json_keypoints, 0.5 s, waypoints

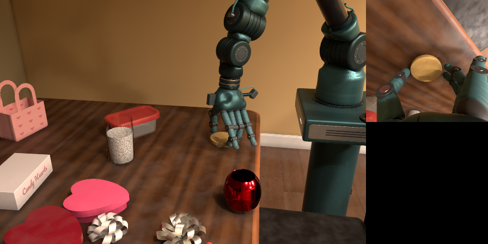R 398 320 30, 7 7 -99, -67 74 0, 76, tips 0 -49 145, 35 98 133, 12 45 147, -12 45 147, -35 102 130. Camera 316 1294 508, 19 -89 -41, -98 -20 -2
{"arm": {"points": [388.5, 311.6, 149.6, 429.7, 284.5, 30.1, 365.4, 355.6, 30.3], "thumb": [0.0, -49.0, 144.7], "index": [34.5, 98.0, 133.3], "middle": [11.5, 45.5, 146.8], "ring": [-11.5, 44.7, 146.6], "little": [-34.5, 101.9, 129.7]}}

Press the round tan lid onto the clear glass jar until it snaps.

{"arm": {"points": [388.6, 311.3, 143.0, 432.1, 281.8, 23.5, 363.1, 358.4, 23.9], "thumb": [0.0, -52.6, 144.6], "index": [34.5, 102.4, 128.9], "middle": [11.5, 49.1, 146.8], "ring": [-11.5, 49.1, 146.6], "little": [-34.5, 103.2, 129.2]}}
